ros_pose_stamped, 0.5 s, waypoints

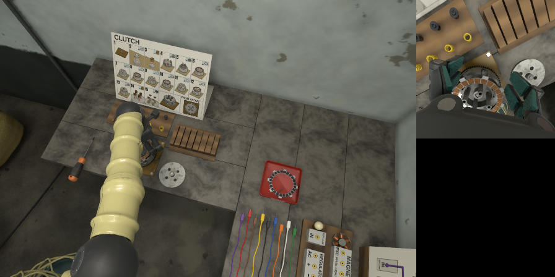R 837 -195 93, 9 -6 -99, -58 -81 0, 94. Base. Camera 543 -580 1071, 37 17 -91, 41 -91 0
pose: {position: {x: 0.8365, y: -0.1947, z: 0.0926}, orientation: {x: 0.951, y: -0.305, z: 0.051, w: 0.017}}
gripper: {position: 0.0937}
base: {forward: 0.0000, left: 0.0000, turn_left: 0.000}

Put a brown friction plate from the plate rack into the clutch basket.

pose: {position: {x: 0.8361, y: -0.1933, z: 0.0815}, orientation: {x: 0.951, y: -0.305, z: 0.045, w: 0.016}}
gripper: {position: 0.0894}
base: {forward: 0.0001, left: 0.0000, turn_left: 0.000}
